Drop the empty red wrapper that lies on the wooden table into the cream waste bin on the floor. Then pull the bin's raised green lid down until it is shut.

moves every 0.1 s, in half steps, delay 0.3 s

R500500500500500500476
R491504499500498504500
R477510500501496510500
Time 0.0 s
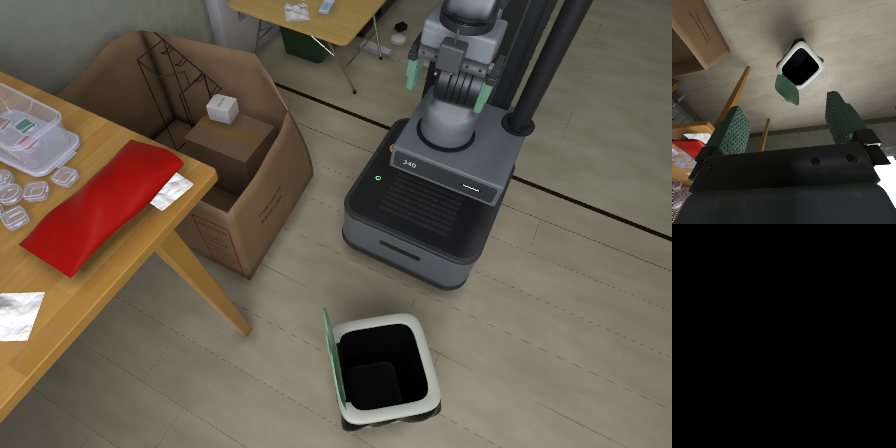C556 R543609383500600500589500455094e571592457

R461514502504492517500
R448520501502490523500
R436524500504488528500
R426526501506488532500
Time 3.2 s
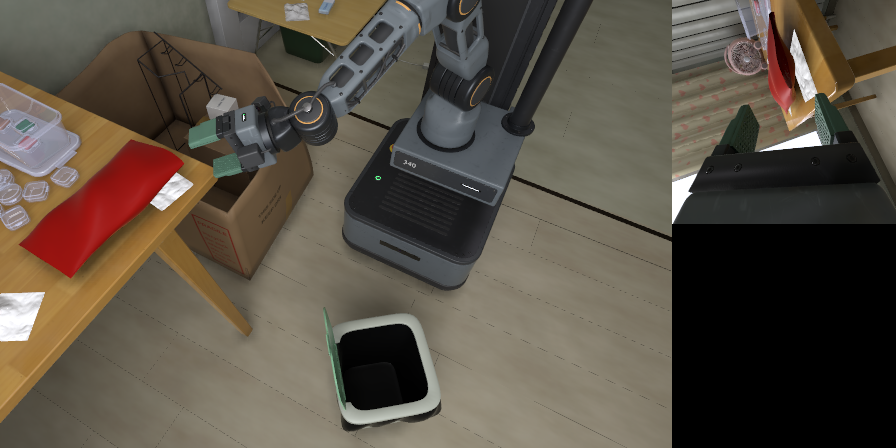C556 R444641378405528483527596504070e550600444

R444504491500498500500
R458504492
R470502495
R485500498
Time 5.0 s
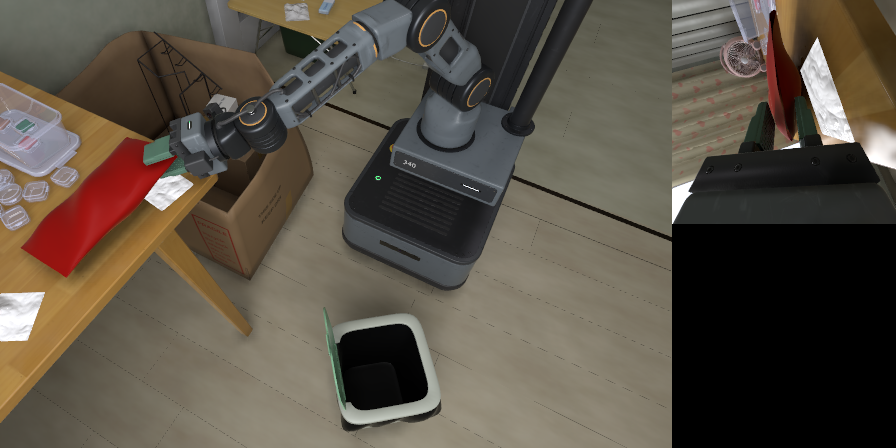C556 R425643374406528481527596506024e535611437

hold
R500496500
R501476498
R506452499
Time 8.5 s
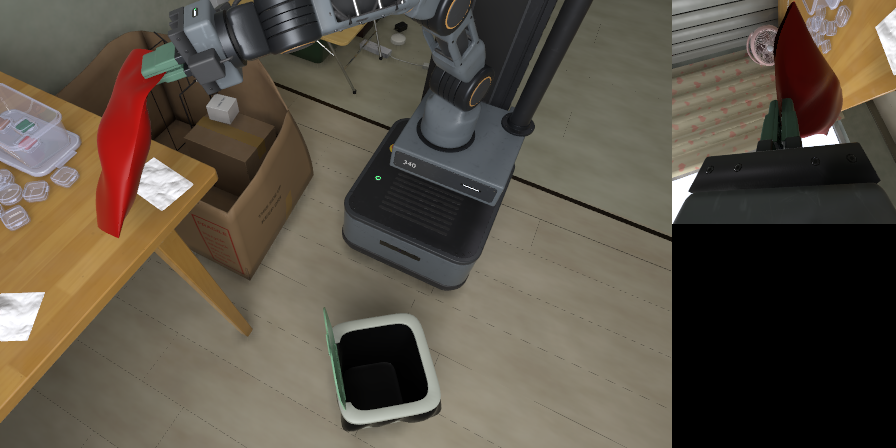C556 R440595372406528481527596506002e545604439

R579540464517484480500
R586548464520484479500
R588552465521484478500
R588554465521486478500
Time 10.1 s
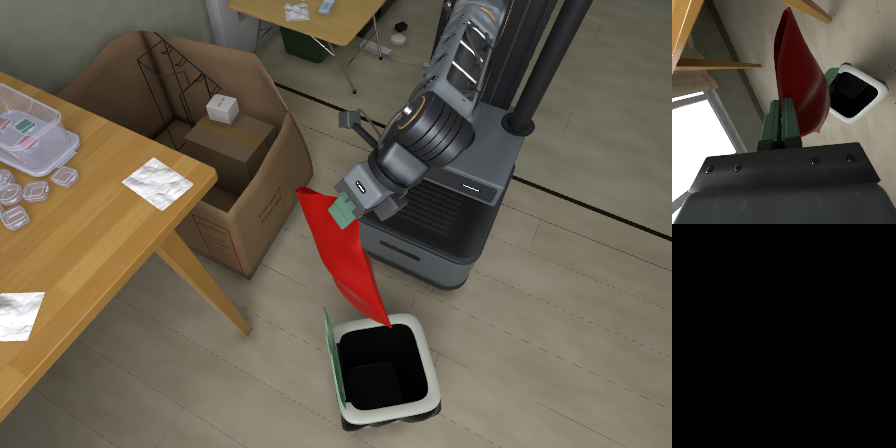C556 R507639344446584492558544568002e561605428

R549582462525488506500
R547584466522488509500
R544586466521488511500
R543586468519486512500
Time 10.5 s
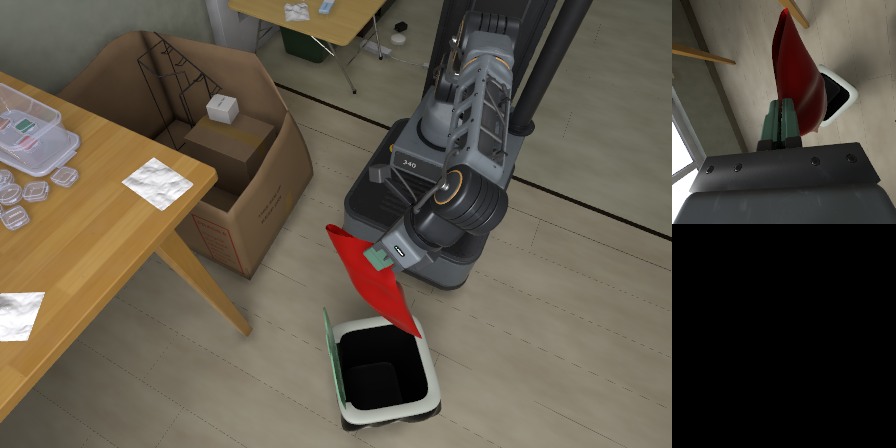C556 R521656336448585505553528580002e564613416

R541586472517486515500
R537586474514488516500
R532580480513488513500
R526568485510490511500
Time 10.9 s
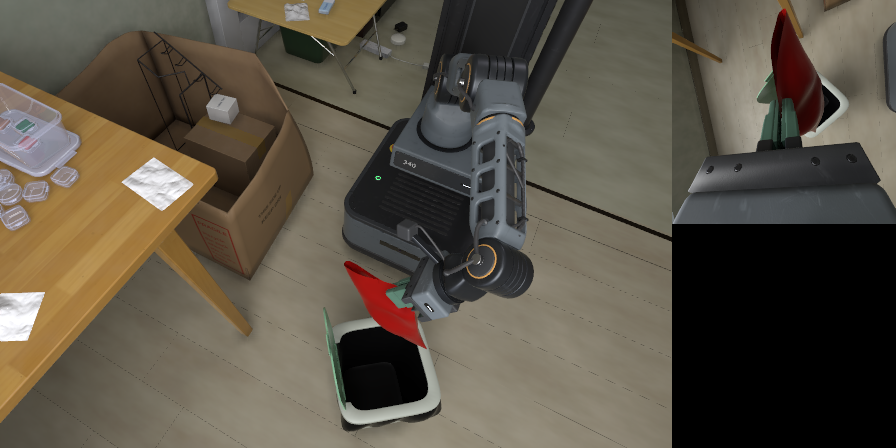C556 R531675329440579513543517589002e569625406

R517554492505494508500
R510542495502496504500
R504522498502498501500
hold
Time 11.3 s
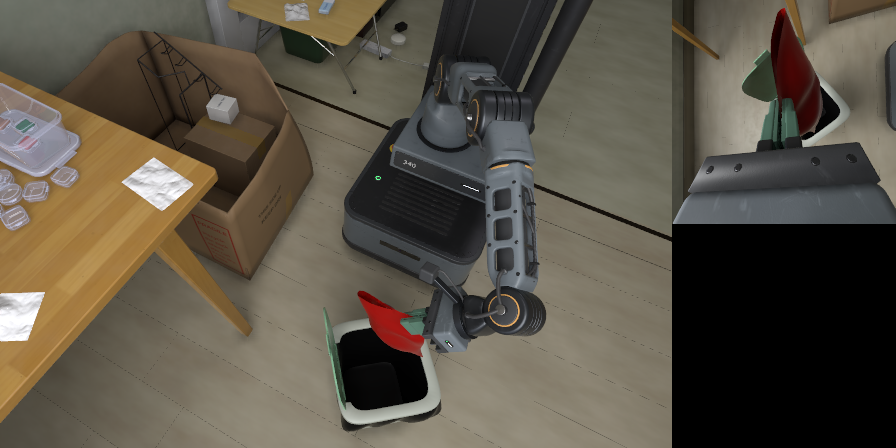C556 R538692324431571515533512593002e574636399

hold
hold
hold
R500502500
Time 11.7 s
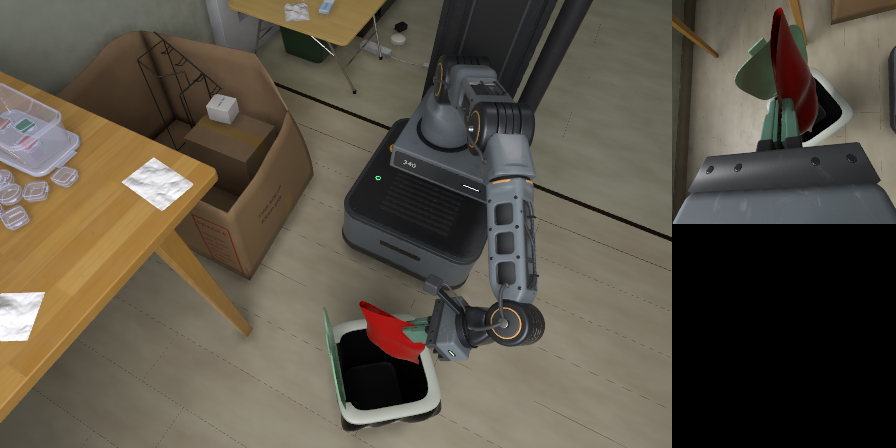C556 R539698323429569515531512594002e575640397

R501518498
R501540498499500502500
R502558497500500504500
R503568495
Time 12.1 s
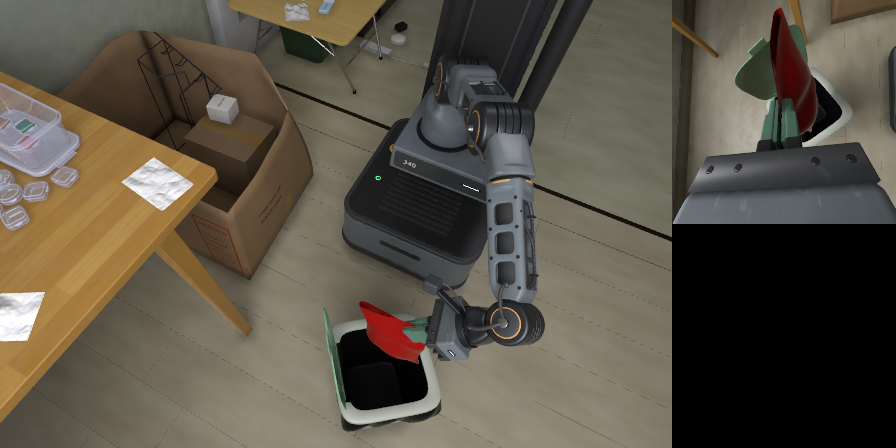C556 R539698323429569515532512594002e575640397

R503576495498498503500
R503580495
R503584495498500503500
R503582495498500503500
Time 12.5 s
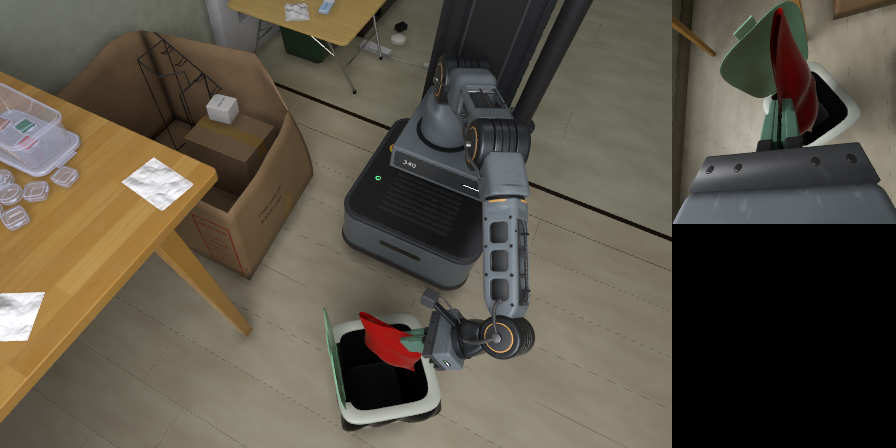C556 R540712323428567515531513594002e575647395

R502572497
R500562496499500502500
R500550496498500503500
R502538497
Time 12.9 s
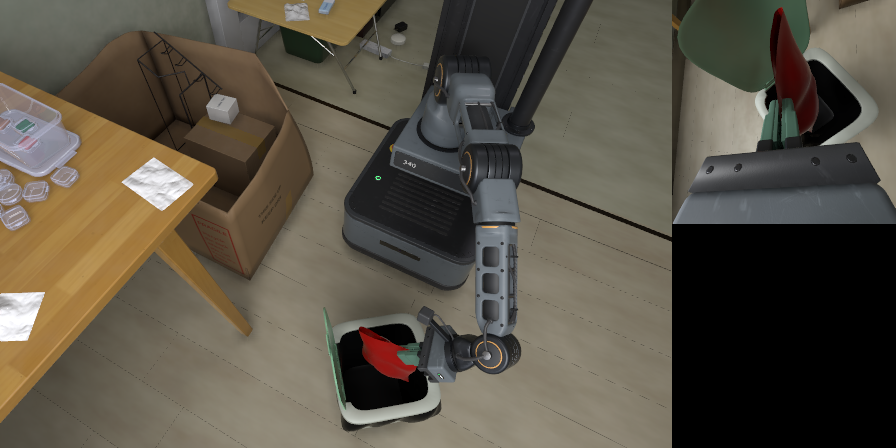C556 R540730322426566514531515594002e576660392

R501520498
R500508500
hold
hold
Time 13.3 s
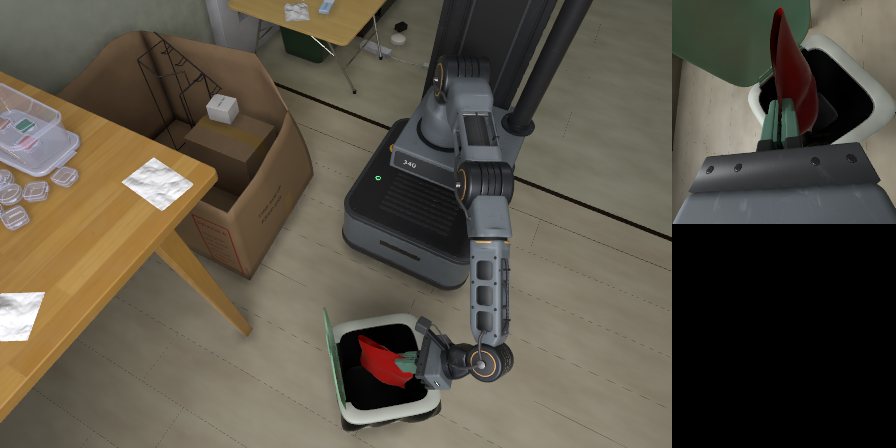C556 R541740321425565513531516594002e576672391

hold
R500496500500500500540
R503494499500500500540
R504492500500500500540
R504490500500500500540
R501482498498502499540
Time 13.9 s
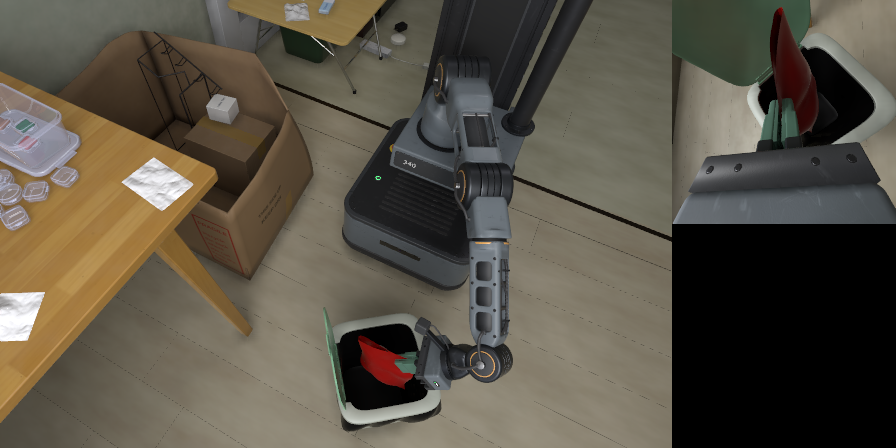C556 R541740321425565513531516594002e576673391

R498474499498506496540
R489466503495512492535
R481460504494516491500
R472452506491520488500
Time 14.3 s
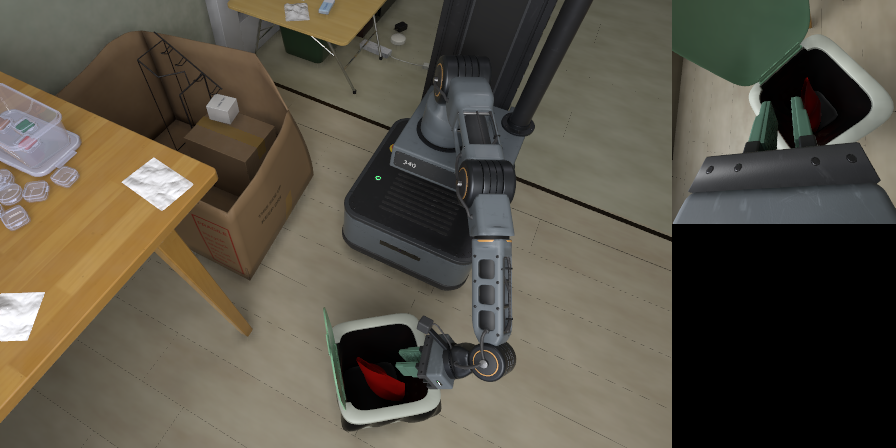C556 R542738321425565513531517594025e577670391

R467450508488522485500
R461448509487524483500
R460448511487526483500
R459448512487526483500
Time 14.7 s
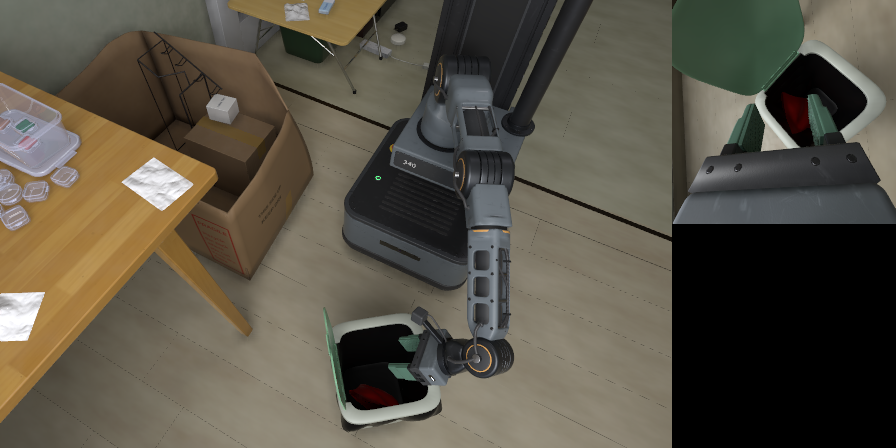C556 R538729321432571518543519588060e573663392

R459452512486524482500
R454458514484524483500
R450462516484524483500
R446470518486524482500
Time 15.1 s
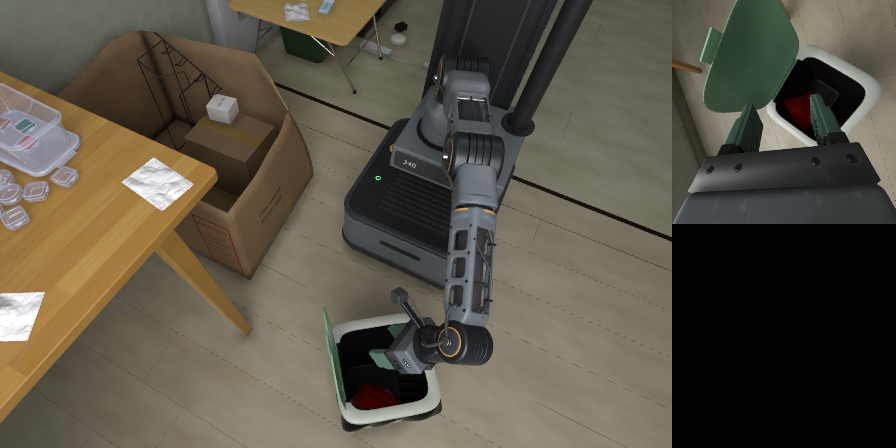C556 R529717324446581522561520576060e566654394

R442474521486524482500
R439486523487524483500
R437494525487524483500
R443504523489522484500
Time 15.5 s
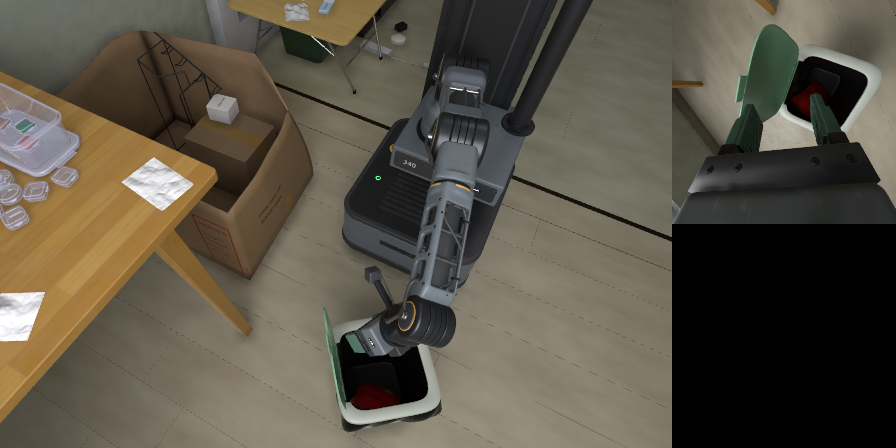C556 R518709327462590521577519561060e557647397

R451508521491518485500
R463512517493514489500
R474508512494510494500
R487504506
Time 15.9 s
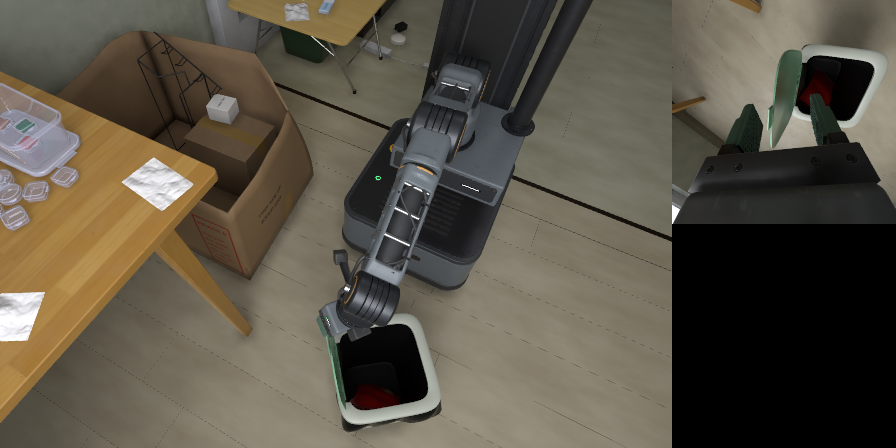C556 R506707331476595518587514547060e547646401

R496500502498502499500
hold
hold
R502524504
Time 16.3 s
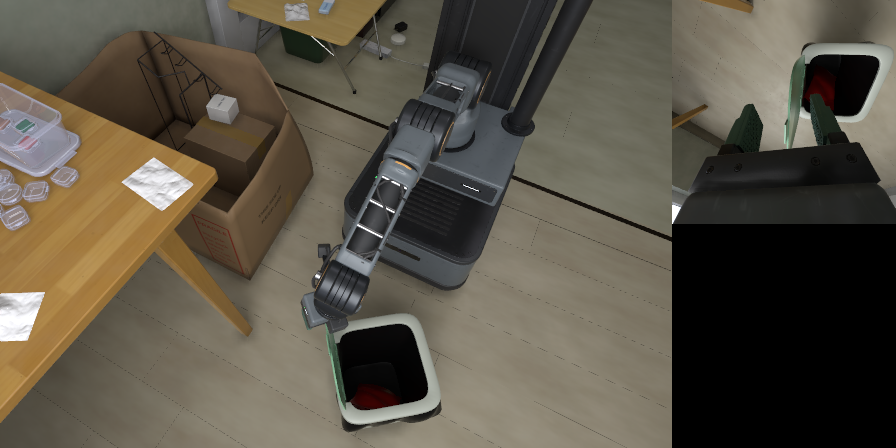C556 R499709335484598515592509537060e543646403

R505548508
R508564510
R517566511500500504500
R545546511494500513500
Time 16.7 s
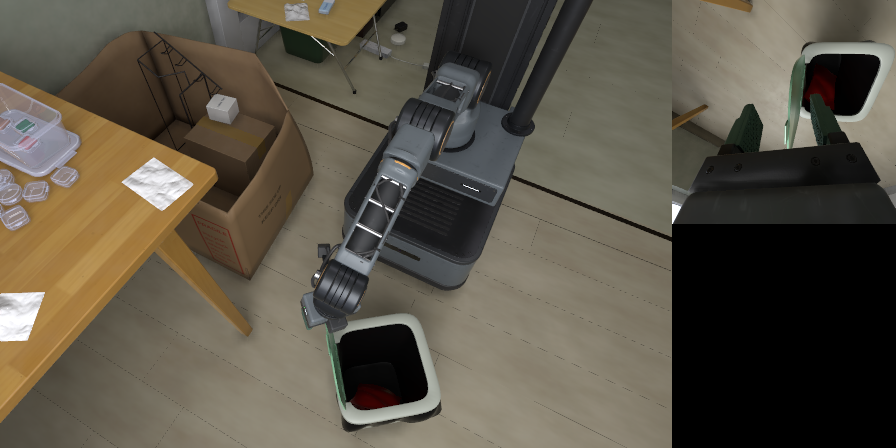C556 R499711335485598514592509537060e542646403

R570518513488502523500
R580508512485502528500
R578516511484502530500
R576524510484502530500
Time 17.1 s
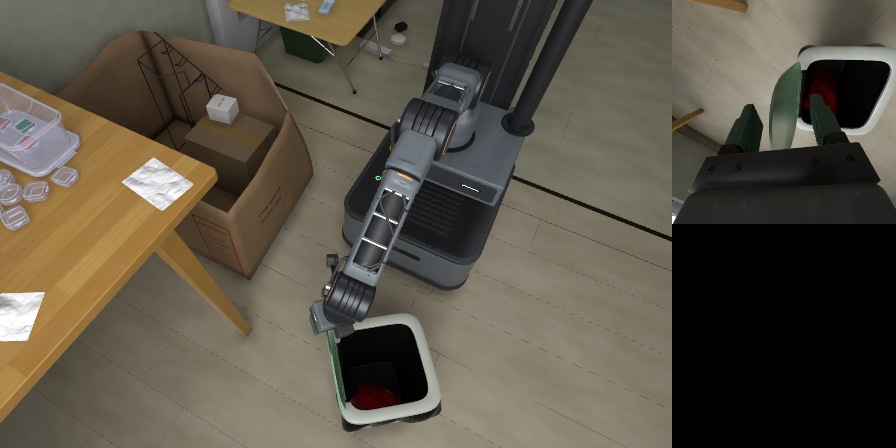C556 R504724337480597513592514537060e545643403

R574532510484502530500
R566542511484502530500
R562550510485502528500
R557558510486502527500
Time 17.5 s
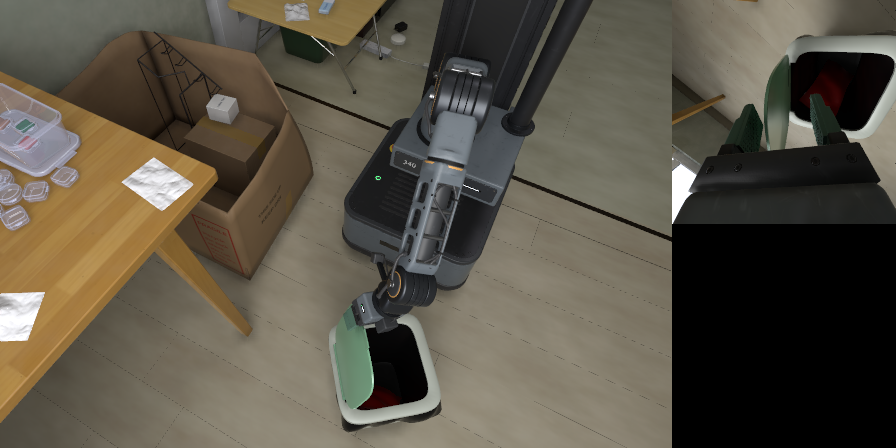C556 R521727340459591501587538532060e558630404

R550562510486502527500
R543566510486502527500
R535568508484502525500
R526564507486502522500
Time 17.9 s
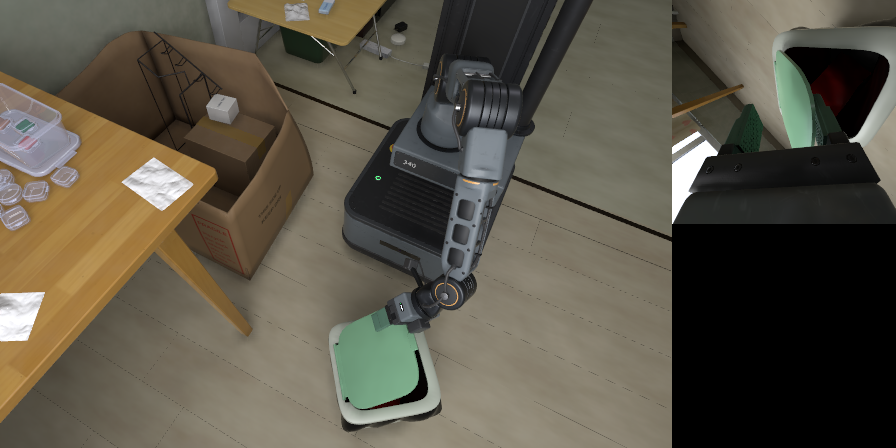C556 R534737342442581493578557526060e569633400

R518556504488502519500
R511544502490500515500
R508532503493500512500
R510512504
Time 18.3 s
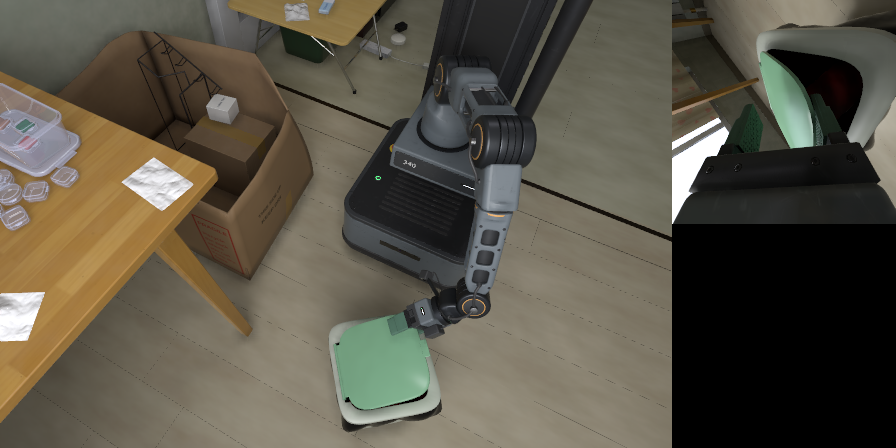C556 R543753344426566485564575517060e578647395

R517492503
R527480505
R535474508
R538460507
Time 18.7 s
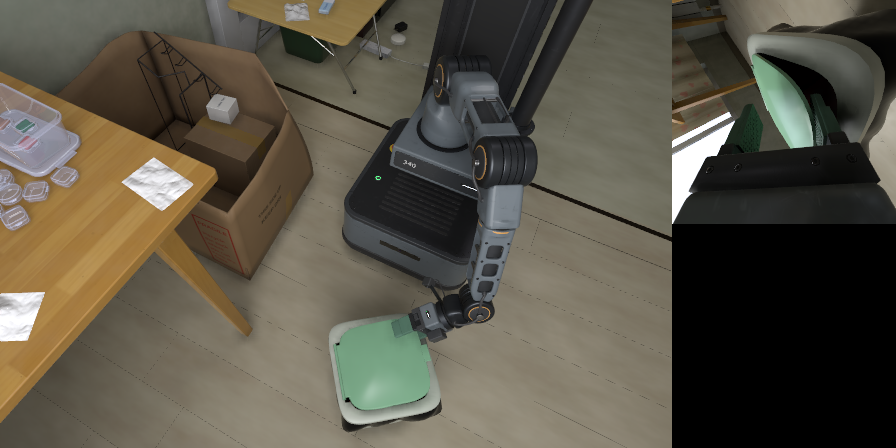C556 R545760345420558482557582512060e581656393

R537448509
R534438507
R527432505502500501500
R521436504
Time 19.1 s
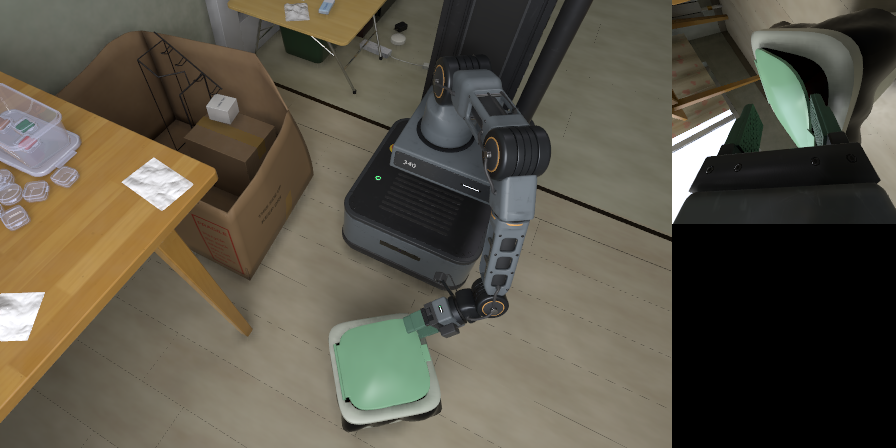C556 R551755346421558482557581512060e586650394

R517444503
R514456504
R511466502
R504482500
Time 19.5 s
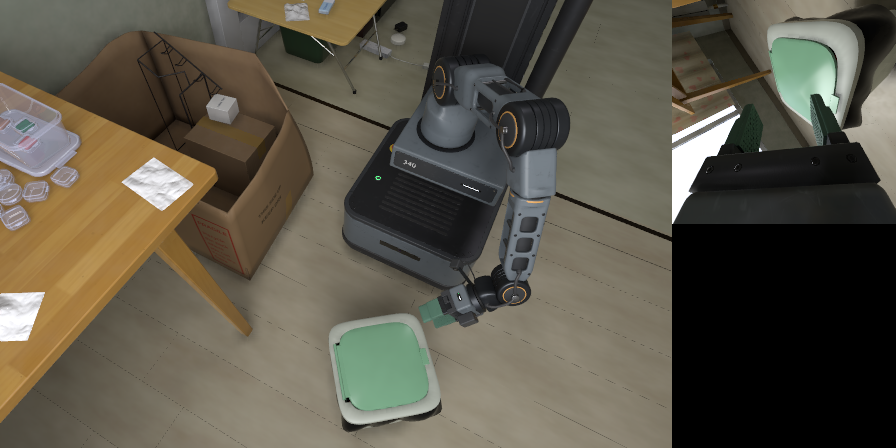C556 R559740348421558482557581513060e589638399

R502494501
hold
hold
hold
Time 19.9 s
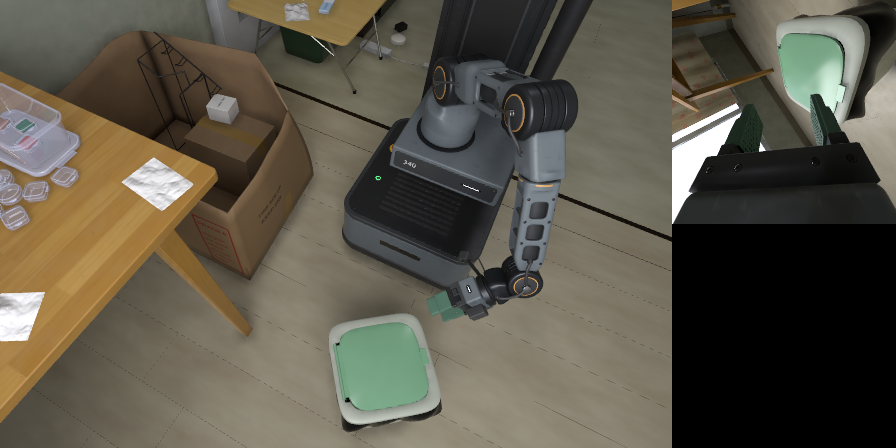C556 R561732348421558482557581513060e590632402

hold
hold
hold
hold
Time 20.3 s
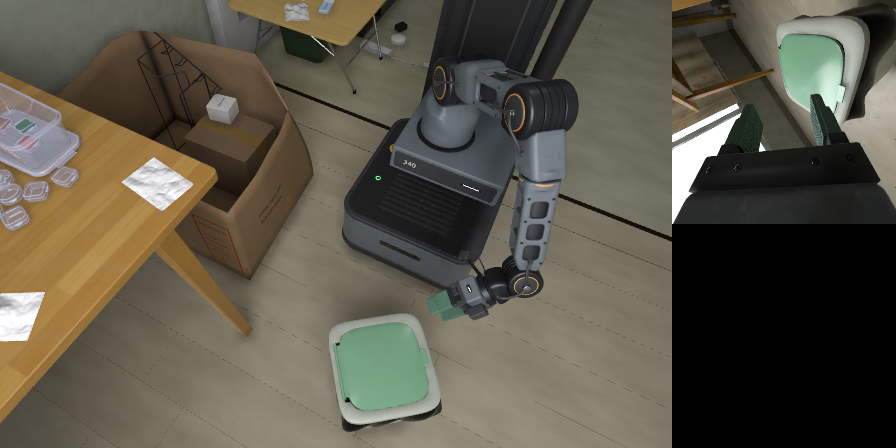C556 R561732349420558482557581513060e590632402

hold
hold
hold
hold
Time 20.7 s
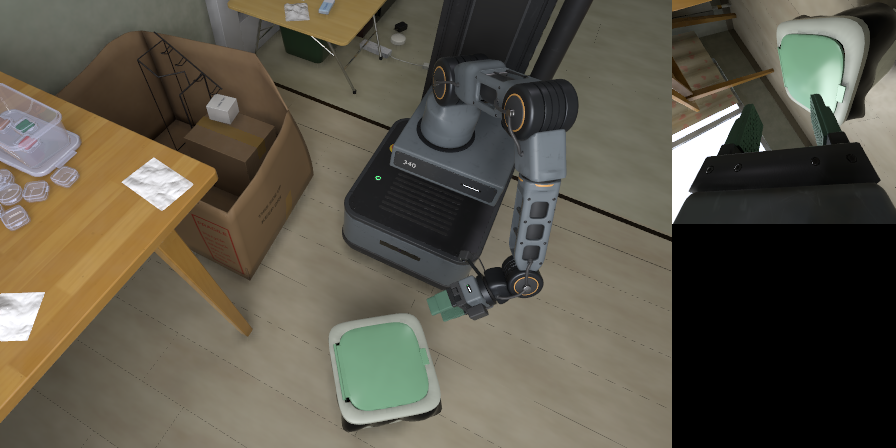C556 R561732349420558482557582513060e590632402

done
